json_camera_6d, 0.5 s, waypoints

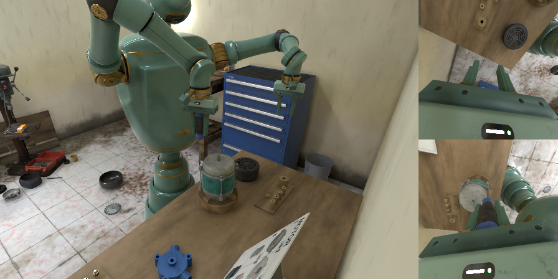R -31 -29 831, -2 88 47, -95 -16 26, 29. L 308 -111 996, -1 88 47, -91 -20 36, 40. Base. Camera 676, 1 -88 -47
{"right": {"position": [-0.031, -0.029, 0.831], "rotation": [-0.306, 0.440, -0.844, -0.952, -0.159, 0.262], "gripper": 0.029}, "left": {"position": [0.308, -0.111, 0.996], "rotation": [-0.414, 0.424, -0.806, -0.910, -0.202, 0.361], "gripper": 0.040}, "base": [0.000, 0.000, 0.000]}

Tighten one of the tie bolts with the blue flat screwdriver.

{"right": {"position": [-0.032, -0.029, 0.829], "rotation": [0.674, 0.354, -0.648, -0.739, 0.306, -0.601], "gripper": 0.019}, "left": {"position": [0.308, -0.111, 0.996], "rotation": [-0.414, 0.424, -0.805, -0.910, -0.202, 0.361], "gripper": 0.040}, "base": [0.000, 0.000, 0.000]}
